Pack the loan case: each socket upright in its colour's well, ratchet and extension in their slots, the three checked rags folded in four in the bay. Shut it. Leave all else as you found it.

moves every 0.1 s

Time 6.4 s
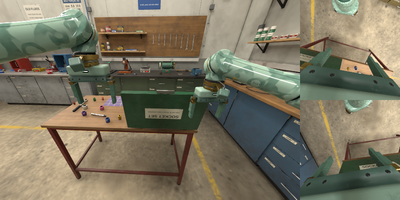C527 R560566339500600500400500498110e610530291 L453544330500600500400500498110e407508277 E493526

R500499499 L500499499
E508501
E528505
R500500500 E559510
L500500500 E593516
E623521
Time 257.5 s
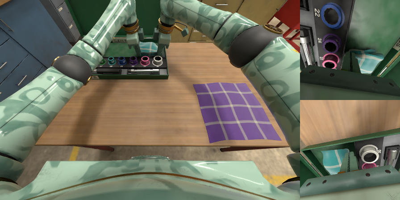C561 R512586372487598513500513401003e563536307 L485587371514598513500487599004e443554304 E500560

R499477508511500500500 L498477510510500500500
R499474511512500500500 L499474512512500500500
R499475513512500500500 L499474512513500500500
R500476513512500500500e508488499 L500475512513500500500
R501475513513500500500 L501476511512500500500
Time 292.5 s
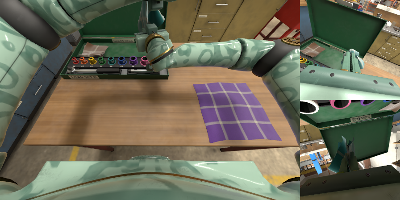C561 R495554364474516595403500474005e581542304 L496528362476543587596500526004e440524306 E500560

R502499490489499497503 L500499500489500498500
R502499491490500498500 L500499499490500498500
R501500493492501498508 L500499499493500498500
L500499499496501499500
R500499499499500499506
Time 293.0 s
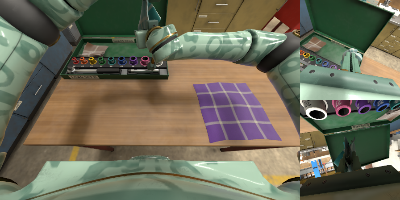C561 R496554360475531592403500474014e581539304 L496528362478556580597501526004e441522305 E500560

R500499500500500500500 L500499499500500500500
hold
R500500499
hold
hold
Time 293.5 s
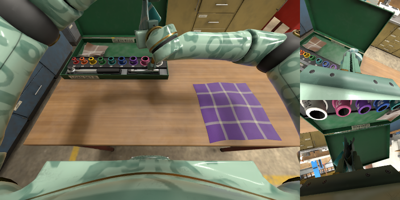C561 R496554360475531592403500474020e581539304 L496528362478556580597501526004e441521305 E500560

hold
hold
hold
hold
hold
hold
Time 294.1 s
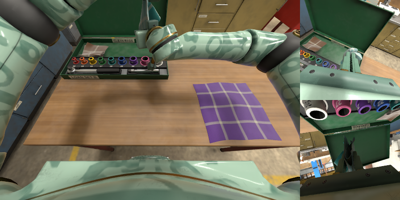C561 R496554360475531592403500474020e581539304 L496528362478556580597501526004e441521305 E500560

hold
hold
hold
R500499499500500500494
hold
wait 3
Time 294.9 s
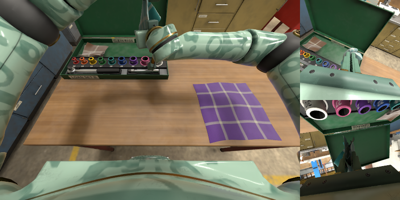C561 R496554360475531592403500474014e581539304 L496528362478556580597501526004e441521305 E500560

R500498497
R501497495
R502496493e503495499
R503496493
R502496493
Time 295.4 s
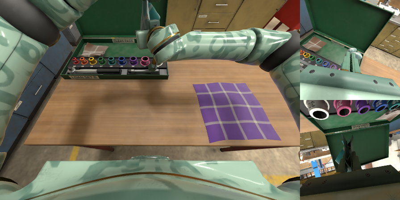C561 R497553358475531592404500474014e582538304 L496528362478556580597501526004e441522305 E500560

R501497493
R501498496
hold
R500499499
R500499499500500500493
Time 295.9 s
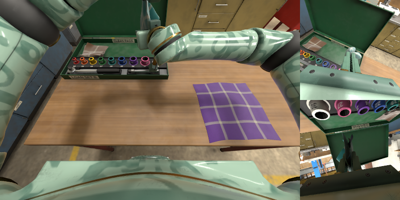C561 R497553356475531592403500474014e583538304 L496529362478556580597501526004e441522305 E500560

R500499499500500500493
R500499499500500500495
hold
hold
hold
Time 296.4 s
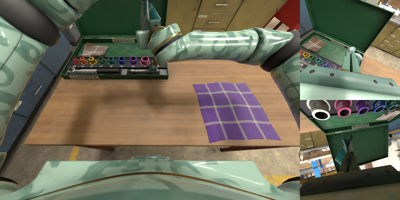C561 R497553356475531592403500474005e583538304 L496529362478556580597501526004e441522305 E500560

R500499500500500500490
hold
hold
R500500499
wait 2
R500499499
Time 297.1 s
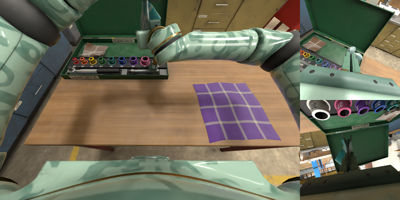C561 R497553357475531592403500474005e583538304 L496529362478556580597501526004e441522305 E500560

hold
hold
hold
hold
hold
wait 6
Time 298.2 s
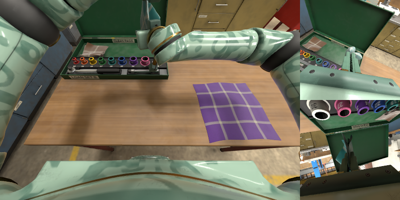C561 R497553356475531592403500474005e583538304 L496529362478556580597501526004e441522305 E500560

R501500499497498499500 L499501502497498499500
R502501498493497497500 L498503504493497497500
R504502498489495495500 L498504506489496495500
R505502498487494492500 L496505508488494492500
R505501498487493491500 L496506509487493491500
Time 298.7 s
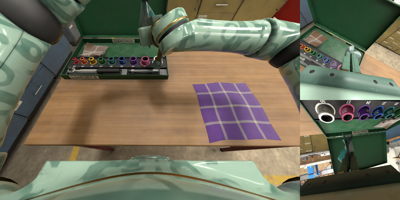C561 R498554356472545585405503468005e585533303 L495531365477568570595498532004e444520305 E500560

R506501500488493490500 L496507508488493490500
R507501501488492488500 L495507508490492488500
R507501503490492487500 L494507508491492487500
R506500504491491487500 L494507507492491487500
R506501505492491487500 L494508507493491487500
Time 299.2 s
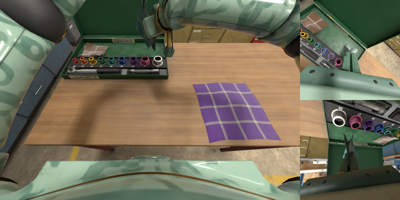C561 R502554357473566570413515453005e586526303 L492535370485584552587486547004e446520305 E500560

R507500507494490487500 L494508507495490487500
R507500508495490486500 L493509508496490487500
R507500510497489486500 L493509507497490486500
R506500510498489486500 L493510507497489486500
R506501512498489487500 L493509507498488486500
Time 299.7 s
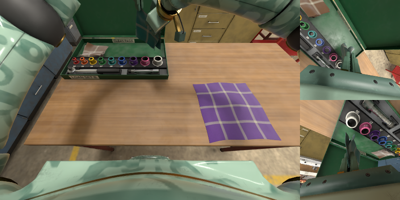C561 R505555362479577560429530436005e583522303 L489540374498590544572471563004e443523305 E500560

R506501514499488487500 L494509507499488487500
R505500516500488487500 L494509508500488487500
R504500517502488487500 L494508508501489487500
R504500518503489486500 L494509508503489487500
R504500519504489486500 L494509509504489487500
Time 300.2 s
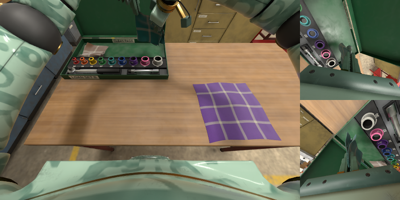C561 R508555371485581556453544424005e578522305 L486545378510589545548456576004e437529306 E500560

R503499521505489487500 L495510511505489487500
R503499523506489487500 L495510513506489487500
R502499526508490487500 L496510516507489487500
R502500529509490488500 L497510518508490487500
R501501532510491488500 L497509521509490488500
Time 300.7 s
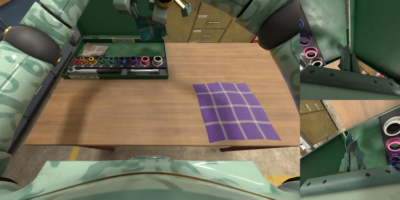C561 R509556384493578563480560423005e570524306 L484550386520580557521440577004e430538305 E500560

R501501532510491489500 L497508523510491490500
R500501527509493492500 L497506520509493492500
R500499520507495495500 L498505515506495494500
R500498510504497497500 L499503508504497497500
hold
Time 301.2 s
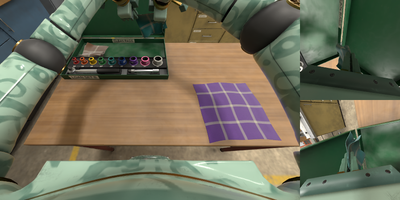C561 R509556396495571571497571429005e563527307 L483554395523569569504429570004e429544305 E500560

hold
hold
hold
hold
hold
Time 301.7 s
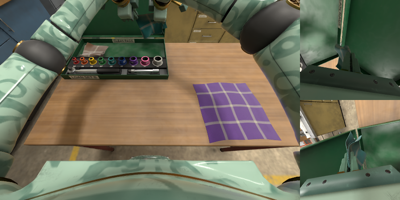C561 R508556396495570571497571430005e563527307 L483554395522569569504429570004e429544305 E500560

hold
hold
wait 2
R498504504501499500500 L499501503500498501500
R496509510501498501500 L497505508500497502500
R494514514501496504500 L496509511500496503500
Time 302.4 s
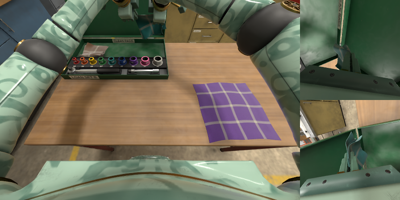C561 R508558398494570571498571430005e561528307 L483555397520569569503429570004e430543305 E500560

R493516515502496506500 L495512511500496505500
R493516513501496506500 L495512508501496506500
R493515510501496505500 L494512505501496505500
R494515506500496504500 L495513502500496503500
R496515504500496502500 L496512500500496502500
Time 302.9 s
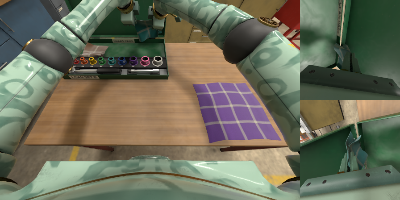C561 R504567404482568571496571430005e557534307 L480562401510570570504429570004e434544305 E500560

R497514501500495501500 L498511497500495502500
R497512500501494501500 L499510495500493501500
R499510499501492501500 L501509493500492500500
R500509498500492500500 L501509491499492500500
R501506496499491499500e508502501 L502508489499492500500
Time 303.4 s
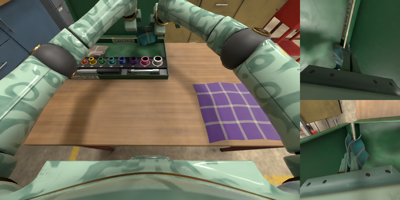C561 R503573405473568568503572430005e558538307 L479567398500571571497429571004e435547305 E500560

R501505495499491498500e507500501 L502507488498491499500
R502504494498491497500 L503506487498491497500
R502504492497492497500 L503506485497492496500
R502504489497494496500 L503507484497494496500
R503505486497496495500 L503507485496495496500
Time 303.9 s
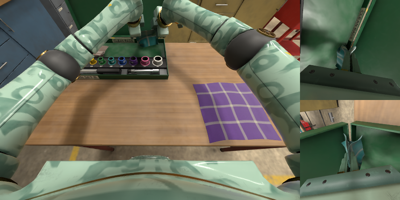C561 R504576401468572562517568429005e562539307 L481571391494574568483433572004e436551304 E500560

R504505485496497494500 L503508484496496495500
R504505484495497494500 L504508483496497494500
R504506483494497494500 L503510482495498494500
R505507482494497493500 L502510482494498493500
R505508481493498492500 L503511481493498492500
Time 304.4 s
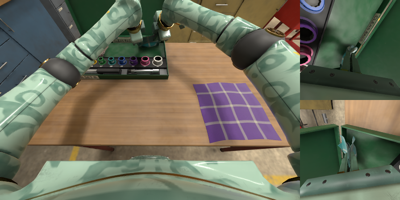C561 R506579393473580554528560425005e566538307 L483576383499579561473441576004e433556303 E500560

R504509481493499490500 L503513481493498491500
R503510483492499490500 L502516482492499491500
R501511485492499490500 L502517483492499490500
R500512487492500491500 L502518486492499491500
R500512489493500491500 L500518489493500492500
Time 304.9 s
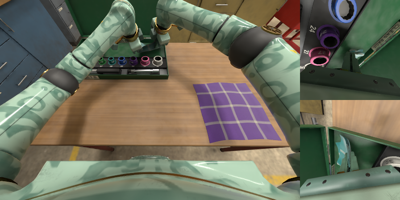C561 R507585385486590542537544418005e563537307 L484584374512586550462457582004e429563300 E500560

R500511492495500494500 L500514493495500494500
R500508495497500496500 L499510496497500496500
R501504497
L500501499
hold
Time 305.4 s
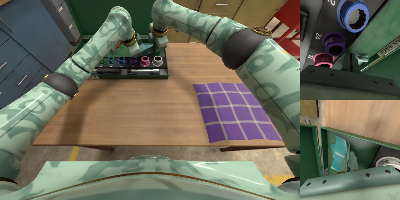C561 R507589383492592537540537416005e559538307 L484589372517587546460464584004e427566298 E500560

hold
R500500500500500500535 L500500499500500500514
L500499499500500500513
hold
L500500498
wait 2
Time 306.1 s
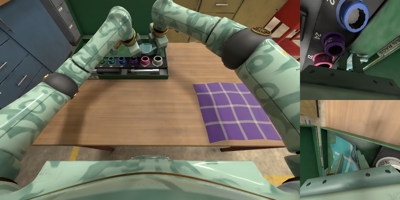C561 R507589383492592537540537416040e559538307 L484589373517587546460463584016e427566298 E500560

R500497498 L500499498
R500495497 L500496498
R501491496 L500492498
R500487494 L500488498
R501485493 L499486498
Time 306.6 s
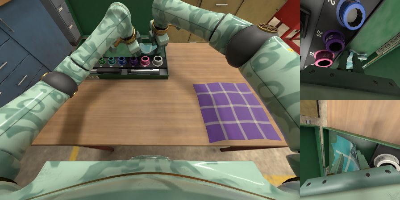C561 R508585381492592538540537416040e561537307 L484586372517587546460464584017e427564299 E500560

R501484492499500500500 L499484499
R503482490498502501500e511487499 L498482497498502501503
R505480486497504502500 L497481492497504503500
R507480483495506504503 L496480488496507504505
R508480481494508505500 L494479486495509505500
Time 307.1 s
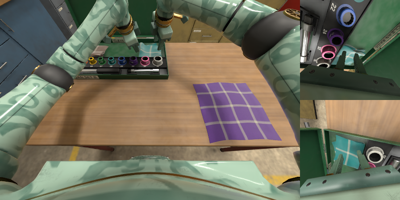C561 R510576375491594533533535412043e567530307 L482576369517590541468466588025e426559301 E500560

R508480480493510506495 L493479485494510506505
R508480480493510506500 L492480484493510506500
R508479482493510506500 L493480483493509506505
R507480482493509506500 L492480484494509506500
R506483485494508505500 L493483487495508505500
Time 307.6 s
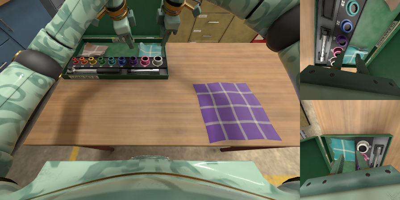C561 R514566366486596525514527405038e575524305 L478566361513595529487473595035e423549303 E500560

R504488489495506504500 L495488490496505504500
R502493494497503502503 L497494494497503502500
hold
R500500498499500500496 L499499499499500500504
R500500499
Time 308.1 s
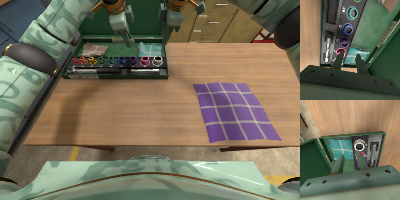C561 R515563363484596522509523403036e578522304 L477564359512596525491476597039e422545303 E500560

hold
L500499499500500500497
hold
hold
hold
R501500493 L500500496500501501500
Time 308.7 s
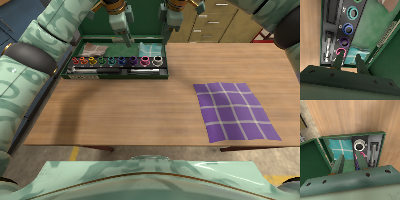C561 R515564364484596522509523403036e577522305 L477564359512596525491476597036e422545303 E500560

R502500485500501500500 L500500491
R505500473499502499500 L499500480498501501500
R507500465497502498500 L497500469497501501500
R507500459496502498500 L496501460496501502500e480494495
R507501455495502497500 L496502455495501502500e480492494
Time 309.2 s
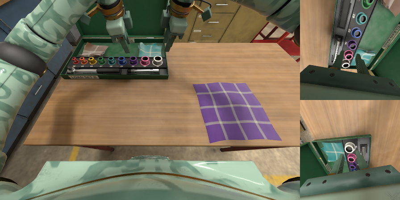C561 R517564350487597520507521402036e586520302 L476564347510597522493479598036e416543302 E500560

R509503452495501497500 L495503452494501503500e479490493
R511504450494501497500 L495504450494501503500
R511505449494502497500 L495505449494501503500
R511506448494502496500 L496506448493501503500
R511509447494502496500 L496508448493501503500e488492495
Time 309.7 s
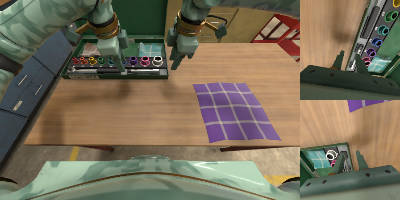C561 R523567325492599512505512401036e596515297 L474567322505599513495488599036e405537298 E500560

R511512447494502497500 L496511449494501503500
R511515448494501497500 L495515452494501502500
R510518450494501497500 L495517454494501502500
R509520452495501497500 L495520455495501502500e495508497
R507520457495501497500 L495520459495501502500e498510497
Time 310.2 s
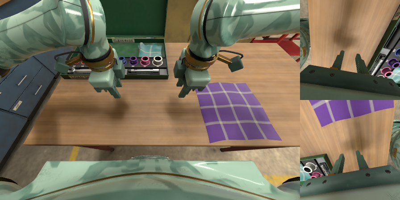C561 R528575299498600504503504400036e601514293 L472575298502600504497496600036e401538296 E500560

R504516468 L496516470496501502500e499509499
R501510479 L498510482e500505500
R501505490 L500505492
R501501496499500500500 L500501497
R500500499
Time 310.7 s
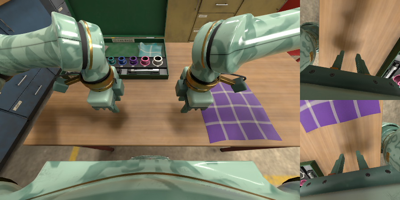C561 R529580289499600501502501400036e601515293 L471580289500600501498499600036e401540295 E500560

hold
hold
hold
hold
R499500500 L500500500
hold
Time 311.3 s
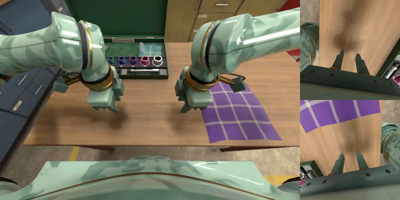C561 R529580289499600501502501400036e601515294 L471580289500600501498499600036e400540295 E500560

hold
hold
B500498500
B498493500
B496486500
B494479500
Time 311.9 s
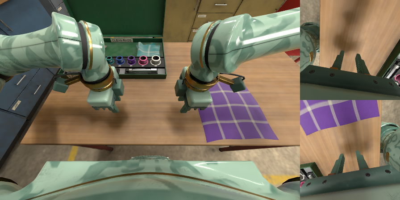C561 R529580289499600500502500400036e600515294 L471580289500600501498499600036e400540295 E500560

B492472500
B490465500
B489458501
B487453501
B486449500
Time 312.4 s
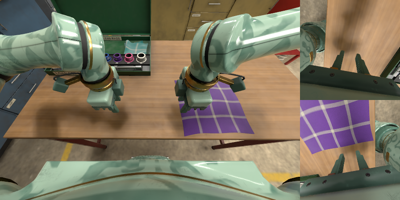C561 R529580289499600500502500400036e598515294 L471580289500600501498499600036e398540296 E500560

B485447500
B485444500
B484443500
B484442500
B484444501
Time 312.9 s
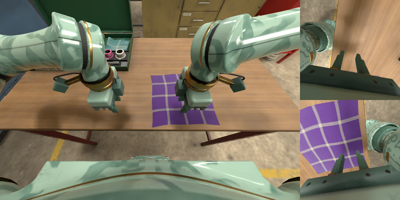C561 R529580289499600501502501400036e598515295 L471580289500600501498499600036e397540296 E500560

B485446501
B486450500
B487454500
B489459500
B490464500
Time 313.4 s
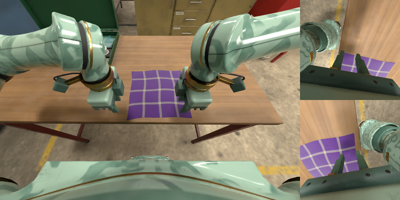C561 R529580289499600501502501400036e599515294 L471580289500600501498499600036e398540296 E500560

B492471500
B494478500
B496486500
hold
hold
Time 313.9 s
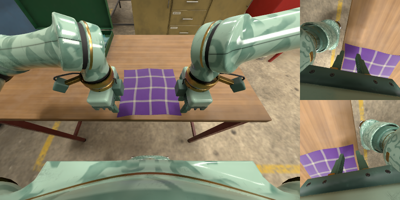C561 R529580289499600501502501400036e601515294 L471580289500600501498499600036e400540295 E500560

hold
hold
hold
R499505500 L501505499
R499513502 L501513499500499500500
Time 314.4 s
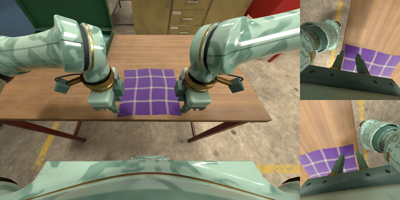C561 R529581290499600500502500400036e601516294 L471581289500600501498499600036e401541295 E500560

R499522503499499499500 L502522498
R500526503 L502526499499499500500
R500522502500499500500 L501523499499499500500
R500515501 L501516499
R501510500 L500511498
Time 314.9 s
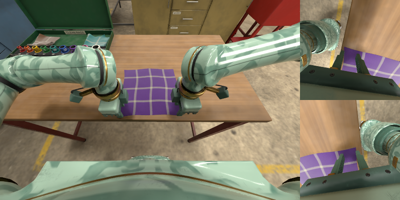C561 R529592291500600500504500400036e600524296 L472592288500600499496501600036e401550294 E500560

R501509499 L499509498e499512496
R500507500 L499507499
R499505500 L500505499
R500503499 L501503500
L501503499
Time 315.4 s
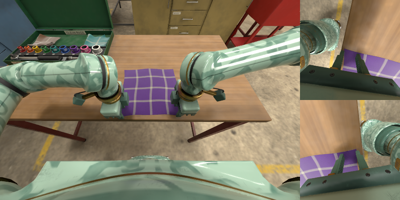C561 R529595291500600500504500400036e600527297 L472595288500600500496500600036e401554293 E500560

R500502499
hold
hold
R500502499500500500490 L500503499500500500490
R500502499500500500490 L500503499500500500490
R500502500499500500490 L500503500500500500490
